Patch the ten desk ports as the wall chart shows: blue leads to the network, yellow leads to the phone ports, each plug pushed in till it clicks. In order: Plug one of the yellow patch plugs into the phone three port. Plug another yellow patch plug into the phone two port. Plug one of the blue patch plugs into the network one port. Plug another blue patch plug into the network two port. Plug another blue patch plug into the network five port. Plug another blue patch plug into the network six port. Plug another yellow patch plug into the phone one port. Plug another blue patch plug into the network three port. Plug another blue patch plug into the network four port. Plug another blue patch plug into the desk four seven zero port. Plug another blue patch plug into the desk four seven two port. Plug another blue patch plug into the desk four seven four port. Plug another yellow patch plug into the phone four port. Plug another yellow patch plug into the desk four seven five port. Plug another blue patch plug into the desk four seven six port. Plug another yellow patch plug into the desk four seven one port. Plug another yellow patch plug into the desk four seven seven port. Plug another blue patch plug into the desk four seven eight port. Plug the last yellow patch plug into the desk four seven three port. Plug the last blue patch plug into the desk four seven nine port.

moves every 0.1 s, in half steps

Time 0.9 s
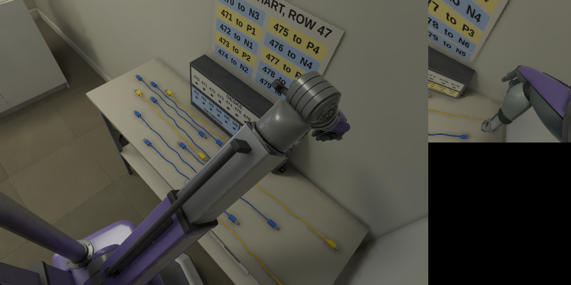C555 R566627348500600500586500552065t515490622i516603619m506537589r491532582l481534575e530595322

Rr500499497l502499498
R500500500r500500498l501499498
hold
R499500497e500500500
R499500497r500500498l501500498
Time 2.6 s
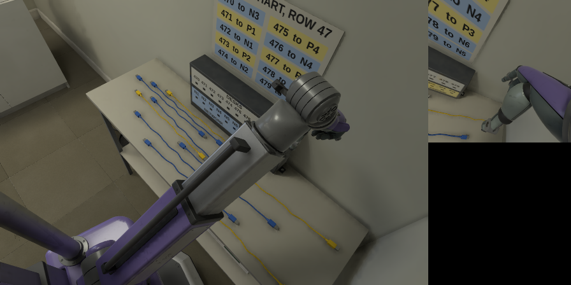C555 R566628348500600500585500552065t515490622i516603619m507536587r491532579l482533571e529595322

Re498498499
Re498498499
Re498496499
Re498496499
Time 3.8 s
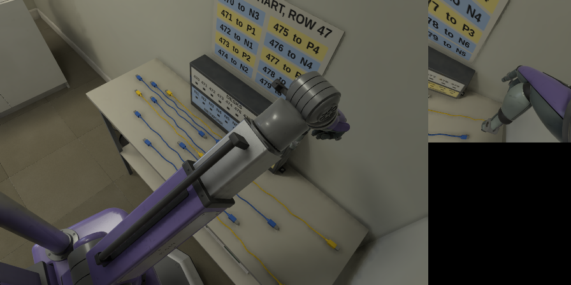C555 R566628348500600500585500552065t515490622i516603619m507536587r491532579l482533571e527593321

Re498496499
Re497494498
Re498496499
R499498497e497496498
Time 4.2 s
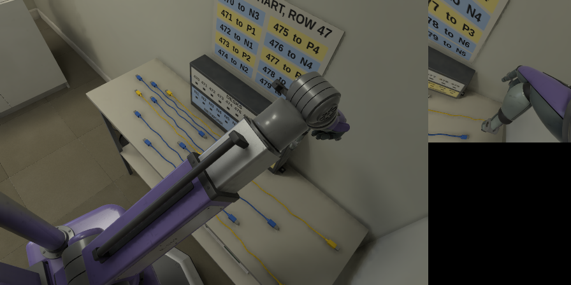C555 R566628348500600500585500552065t515490622i516603619m507536587r491532579l482533571e527592321

R499496497e498496499
Re500496500
hold
hold
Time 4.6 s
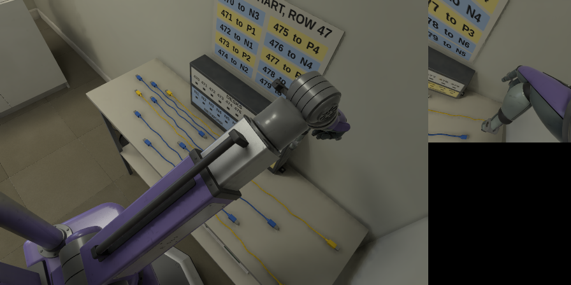C555 R566627348500600500586500552065t515490622i516603619m507536587r491532579l482533571e527592321

hold
hold
hold
hold
B499503500
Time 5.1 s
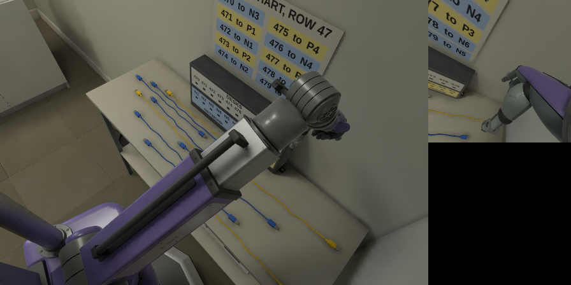C555 R566628348500600500586500552065t515490622i516603619m507536587r491532579l482533571e527592321

B495509500
B491517500
B487525500
B484532500
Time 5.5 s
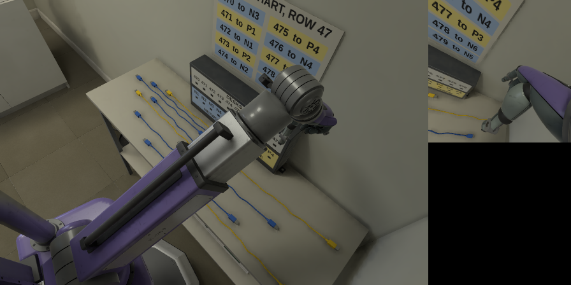C555 R559628353500600500585500552065t515490622i516603619m507536587r491532579l482533571e520592325

B481539500
B478545500
R497498501 B475550500
B473554501
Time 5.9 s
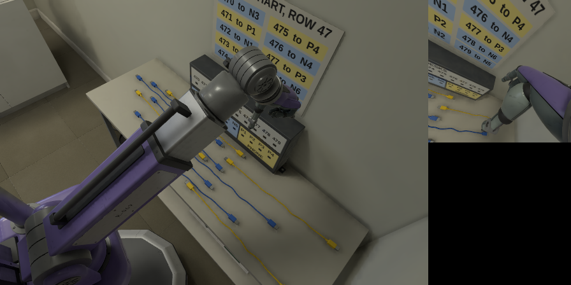C555 R540628365500600500585500552065t515490622i516603619m507536587r491532579l482533571e503592336

B472556501
B471558500
B471559500
B471558500
